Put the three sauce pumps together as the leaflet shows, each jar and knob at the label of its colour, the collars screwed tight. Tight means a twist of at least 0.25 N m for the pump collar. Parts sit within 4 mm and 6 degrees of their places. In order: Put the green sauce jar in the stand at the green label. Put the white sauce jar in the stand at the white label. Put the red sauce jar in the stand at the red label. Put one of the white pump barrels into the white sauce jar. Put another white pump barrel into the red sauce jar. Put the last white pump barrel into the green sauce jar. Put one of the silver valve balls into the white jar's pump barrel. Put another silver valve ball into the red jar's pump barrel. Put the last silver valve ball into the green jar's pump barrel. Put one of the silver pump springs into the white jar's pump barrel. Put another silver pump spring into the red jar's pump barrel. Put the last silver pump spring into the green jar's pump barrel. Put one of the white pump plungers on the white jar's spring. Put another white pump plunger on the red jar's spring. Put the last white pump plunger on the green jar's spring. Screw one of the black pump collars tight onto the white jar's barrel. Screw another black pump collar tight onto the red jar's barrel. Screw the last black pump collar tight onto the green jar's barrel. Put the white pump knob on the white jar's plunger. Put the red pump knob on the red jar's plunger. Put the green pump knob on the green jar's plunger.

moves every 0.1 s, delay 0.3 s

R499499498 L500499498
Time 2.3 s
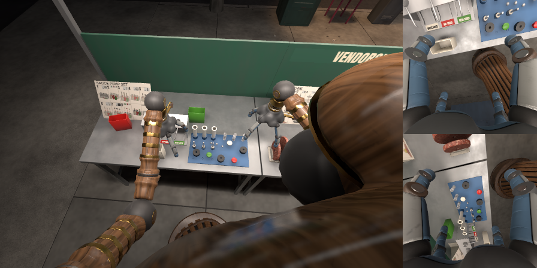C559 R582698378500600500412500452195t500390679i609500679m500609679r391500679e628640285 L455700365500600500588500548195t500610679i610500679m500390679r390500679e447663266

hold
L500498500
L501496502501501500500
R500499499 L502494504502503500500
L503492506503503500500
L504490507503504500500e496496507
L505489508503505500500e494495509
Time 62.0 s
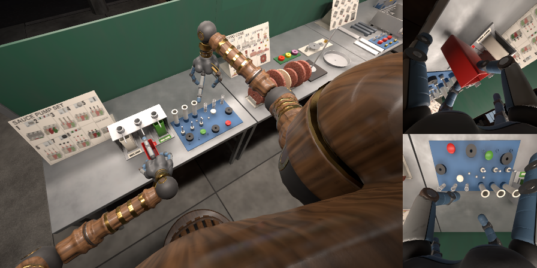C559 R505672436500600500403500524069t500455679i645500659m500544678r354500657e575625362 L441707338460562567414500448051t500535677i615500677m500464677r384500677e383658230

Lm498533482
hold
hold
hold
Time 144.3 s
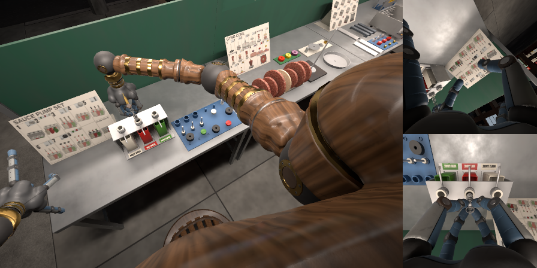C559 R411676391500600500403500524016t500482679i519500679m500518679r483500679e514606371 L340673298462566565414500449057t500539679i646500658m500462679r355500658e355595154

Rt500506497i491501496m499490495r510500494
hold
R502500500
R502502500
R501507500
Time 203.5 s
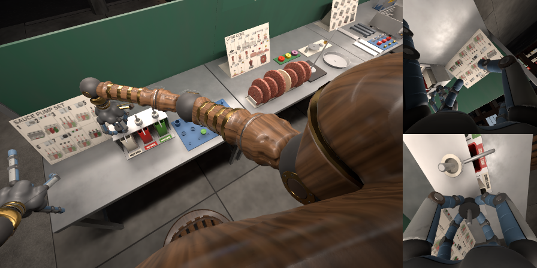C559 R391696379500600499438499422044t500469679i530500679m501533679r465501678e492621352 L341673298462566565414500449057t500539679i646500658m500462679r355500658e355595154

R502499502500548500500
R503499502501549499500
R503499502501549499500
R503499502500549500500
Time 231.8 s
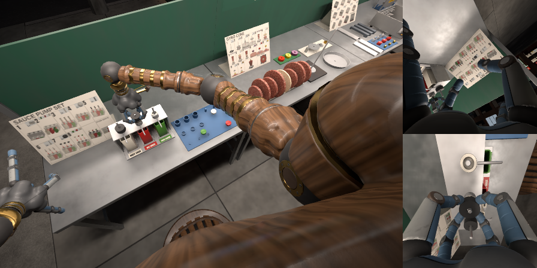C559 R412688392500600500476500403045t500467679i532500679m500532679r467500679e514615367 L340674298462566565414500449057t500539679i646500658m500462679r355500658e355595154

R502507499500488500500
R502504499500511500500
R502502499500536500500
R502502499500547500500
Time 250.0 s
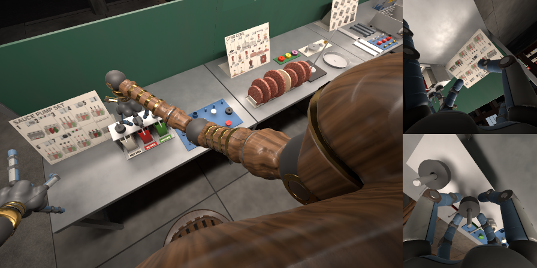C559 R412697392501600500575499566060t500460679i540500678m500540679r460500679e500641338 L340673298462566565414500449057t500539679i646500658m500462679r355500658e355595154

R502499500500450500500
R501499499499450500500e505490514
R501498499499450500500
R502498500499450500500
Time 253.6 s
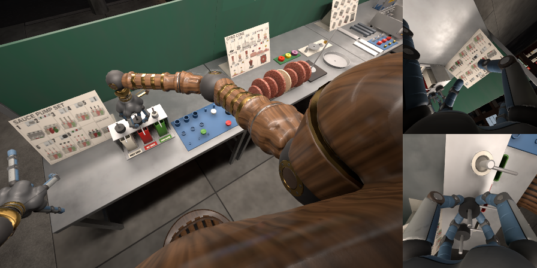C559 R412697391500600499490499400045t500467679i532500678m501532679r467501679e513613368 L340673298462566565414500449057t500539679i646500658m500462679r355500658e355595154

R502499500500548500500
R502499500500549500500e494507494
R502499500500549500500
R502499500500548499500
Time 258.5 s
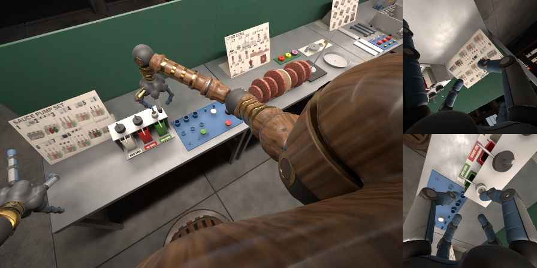C559 R446677404500600501468499595069t500455679i545500679m500544679r455500679e541629364 L340673298462566565414500449057t500539679i646500658m500462679r355500658e354595154

R549518516500484499500e533502495
R548519516500485500500e532502493
R547520517500486500500e530501493
R548521517500487500500e527500493
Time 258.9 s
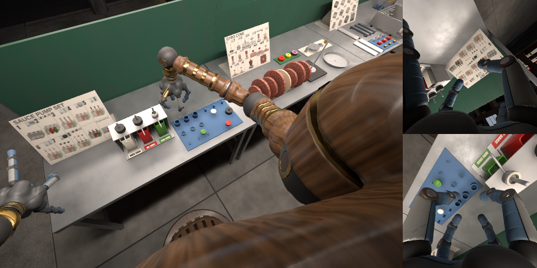C559 R468685412500600500448500586069t500455679i545500679m500544679r455500679e558632361 L340673298462566565414500449057t500539679i646500658m500462679r355500658e354595154

R547521516500488500500e525500493
R546521517500488500500e523499493
R546520517500488499500e521498494
R546520516500489499500e520497494
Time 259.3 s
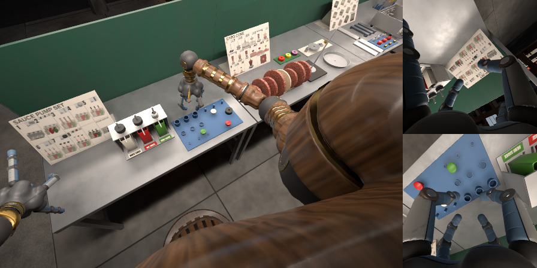C559 R489694420500600500430500572069t500455679i545500679m500544679r455500679e573633358 L340673298462566565414500449057t500539679i646500658m500462679r355500658e354595154

R546521515500489500500e520497494
R546519515501488500500e516501492
R546518515501488500500e513502492
R546519515500488500500
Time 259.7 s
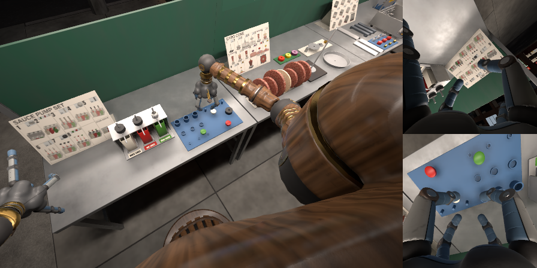C559 R506703427500600500419500559069t500455679i545500679m500544679r455500679e583633354 L340673298462566565414500449057t500539679i646500658m500462679r355500658e354595154

R545520515500488500500
R540517514501490500500
R534514512501491500500
R524511508501493499500
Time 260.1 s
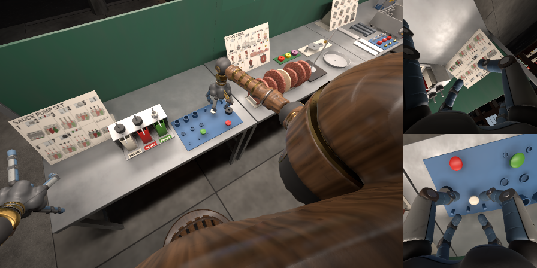C559 R529713435500600499409500540069t500455679i545500679m500544679r455500679e590633351 L340673298462566565414500449057t500539679i646500658m500462679r355500658e354595154

R516509504501495499500
R512513502501497500500
R510518502e496500503
R506514501
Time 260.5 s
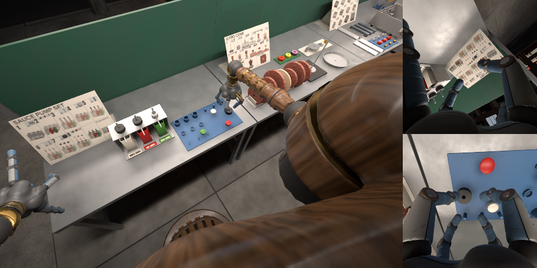C559 R544720440500600499404500527069t500455679i545500679m500544679r455500679e593632350 L340673298462566565414500449057t500539679i646500658m500462679r355500658e353595154

R502506501
R500501499
hold
hold
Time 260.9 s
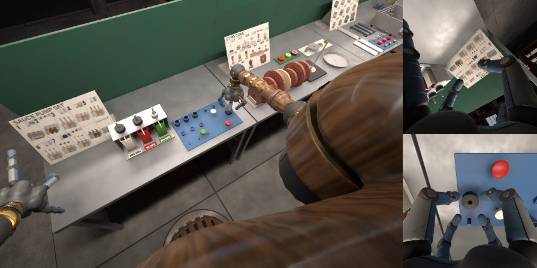C559 R548727442500600500403500524069t500455679i545500679m500544679r455500679e593632350 L340673298462566565414500449057t500539679i646500658m500462679r355500658e354595154

hold
hold
hold
hold
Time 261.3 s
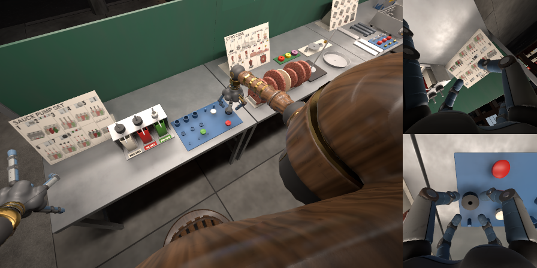C559 R548727442500600500403500524069t500455679i545500679m500544679r455500679e592632350 L340673298462566565414500449057t500539679i646500658m500462679r355500658e354595154

R500499499
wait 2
R499508499
R499517499t500502500i497500500m500498500r503500500
R499519499500499500500t500504500i495500500m500495500r505500500
R501516500t500504500
R501509499t500504500i495500500m500495500r505500500
R500502498t500504500i495500500m500495500r505500500
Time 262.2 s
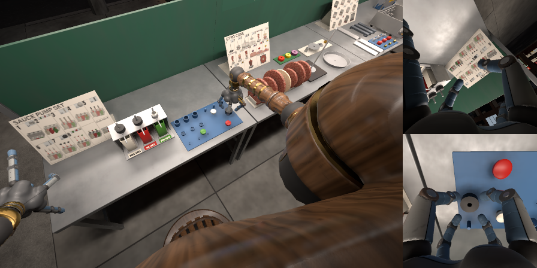C559 R548730442500600500403500524069t500455679i545500679m500544679r455500679e590633350 L340673298462566565414500449057t500539679i646500658m500462679r355500658e353595154

Rt500504500i495500500m500495500r505500500
Rt500504500i495500500m500495500r505500500
Rt500504500i495500500m500495500r505500500
Rt500504500i495500500m500495500r505500500
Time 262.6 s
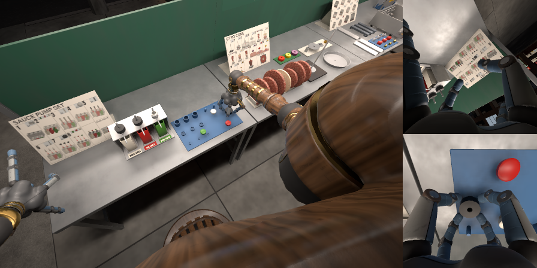C559 R548736442500600500403500523057t500461679i538500679m500538679r462500679e588634350 L340673298462566565414500449057t500539679i646500658m500462679r355500658e354595154

R500497499t500504501i500500499m501500500r500500499
R499486498t500503498i494500497m500494497r506501497
R496475497t500506497i488500495m500488495r512500495
R491475495t500509495i483500493m500483493r517500493
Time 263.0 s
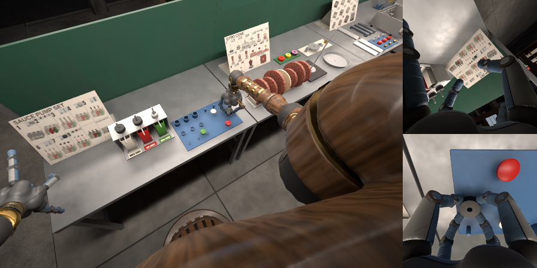C559 R547736442500600500403500523049t500465679i534500679m500534679r465500679e588634350 L340673298462566565414500449057t500539679i646500658m500462679r355500658e354595154

R485481493499499500500i485500494
R483486494499494500500m500486494r515501494e498494507
R481488495500488500500
R471485491500485500500
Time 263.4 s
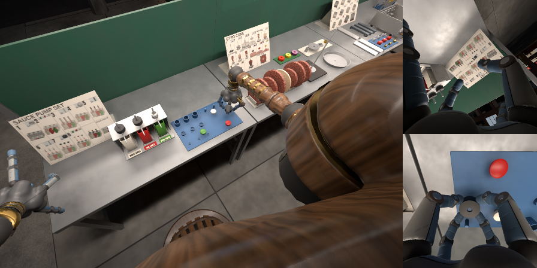C559 R545728441500600500403500524047t500466678i533500678m500533679r467499679e591633349 L340673298462566565414500449057t500539679i646500658m500462679r355500658e353595154

R460481486499484500500
R455478485500484500500
R455477485500484500500e488491513
R454477484499483500500e486489515
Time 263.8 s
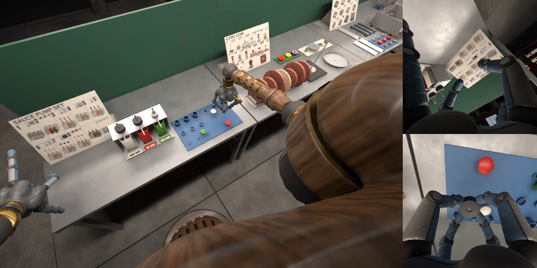C559 R535722437500600500400500508046t500466678i533500678m500533679r467499679e591632351 L340673298462566565414500449057t500539679i646500658m500462679r355500658e353595154

R454477485499483500500e483490515
R453477485499483501500e480490516
R453477485500483501500e478488517
R453477485500483500500
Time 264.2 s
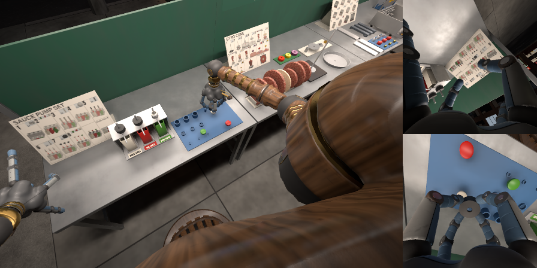C559 R515712431501600500402501482046t500466678i533500678m500533679r467499679e586629356 L340673298462566565414500449057t500539679i646500658m500462679r355500658e354595154

R453476484499483500500
R454476484499483501500
R455478484500483501500
R455477486500483501500e469485516
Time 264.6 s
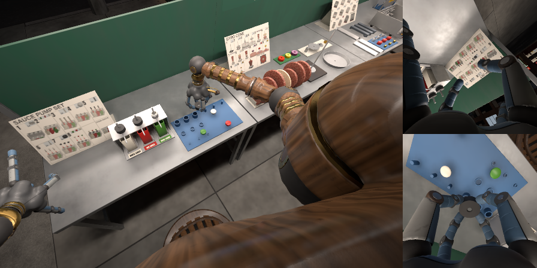C559 R493702424501600500410501457046t500466678i533500678m500533679r467500679e577624363 L340674298462566565414500449057t500539679i646500658m500462679r355500658e354595154

R455476487500483500500e466482516
R455476486500483500500e464483514
R454477484500483501500e464484512
R455476483500483501500e463483510
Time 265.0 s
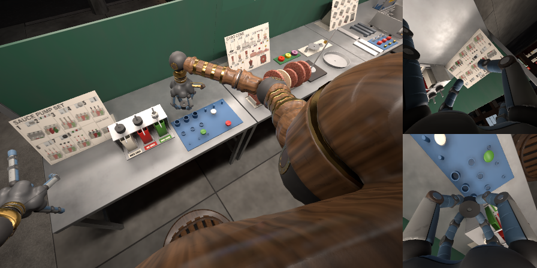C559 R472692417500600500425500434046t500466678i533500678m500533679r467500679e565618370 L340674298462566565414500449057t500539679i646500658m500462679r355500658e354595154

R457476483500484501500e462483508
R462479486500486501500i486501494m499486494
R469484490499487500500
R480489493500489500500
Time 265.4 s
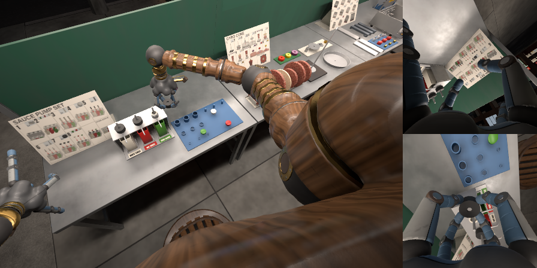C559 R451681410501600500445501417046t500466678i533500678m500532679r467500679e550610375 L340673298462566565414500449057t500539679i646500658m500462679r355500658e354595154

R489495496500492501500
R491503496500495501500
R490509496
R493508497500500501500
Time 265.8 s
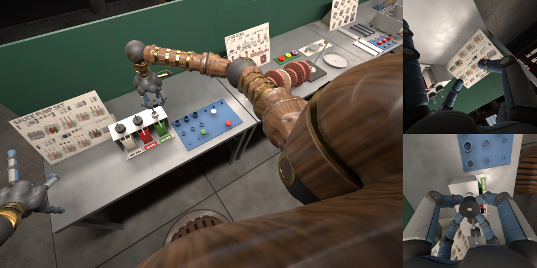C559 R437674406501600500463500407046t500466678i533500678m500533679r467500679e537605377 L340674298462566565414500449057t500539679i646500658m500462679r355500658e355595154

R498504499
hold
hold
hold
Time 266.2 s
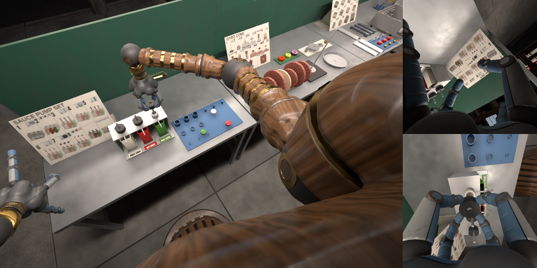C559 R432677404501600500467500406046t500466678i533500678m500533679r467500679e533606376 L340673298462566565414500449057t500539679i646500658m500462679r355500658e354595154

R502499499
hold
R503500499
R504503499
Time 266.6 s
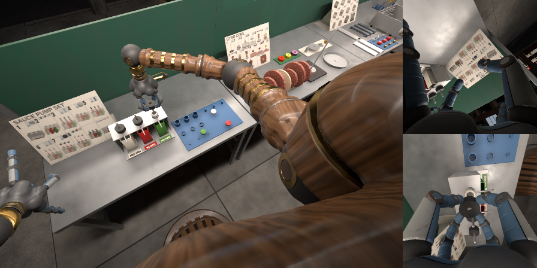C559 R432677404500600500467500406046t500466678i533500678m500533679r467500679e533606376 L340673298462566565414500449057t500539679i646500658m500462679r355500658e354595154

R503509499
R502515499
R502518499
R502516500e495504498
R501509500
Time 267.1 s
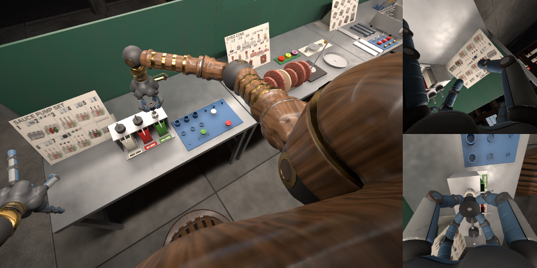C559 R433679404500600500467500406046t500466678i533500678m500533679r467500679e534607376 L340674298462566565414500449057t500539679i646500658m500462679r355500658e354595154

hold
hold
hold
hold
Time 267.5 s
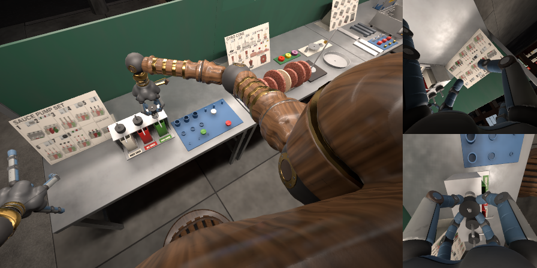C559 R433686404500600500467500406046t500466678i533500678m500533679r467500679e533609374 L340674298462566565414500449057t500539679i646500658m500462679r355500658e354595154

hold
R502499499
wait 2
R502499500
hold
R502500500500499500500
R502506499500492500500i486500494m498486493
R502513499500486500500
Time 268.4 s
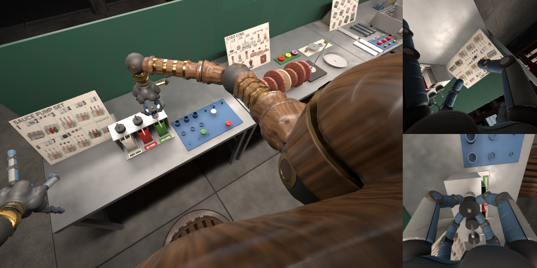C559 R433686404500600500467500406046t500466678i533500678m500533679r467500679e533609374 L340673298462566565414500449057t500539679i646500658m500462679r355500658e354595154

R502515499500484500500
R501513499500483500500
R501510499500483500500
R502507499501488501500
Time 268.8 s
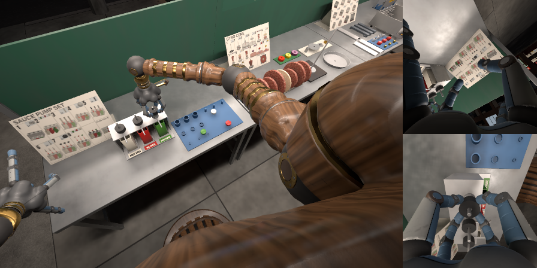C559 R433690404500600500481500402046t500466678i533500678m499532678r466499679e533610374 L340673298462566565414500449057t500539679i646500658m500462679r355500658e354595154

R502503500501511501500
R503501500500536500500
R503501500500548500500
R502501500500550500500
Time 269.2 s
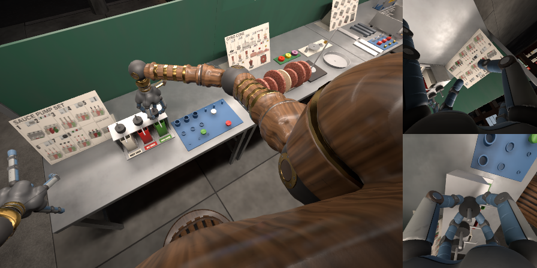C559 R433694404500600500498500400046t500466678i532501678m499533678r466499679e533611374 L340674298462566565414500449057t500539679i646500658m500462679r355500658e355595154

R503501500500549499500
R503501500500549499500t500509496i487499495m500485494
R503501500500550500500
R503501500500550500500e495511492
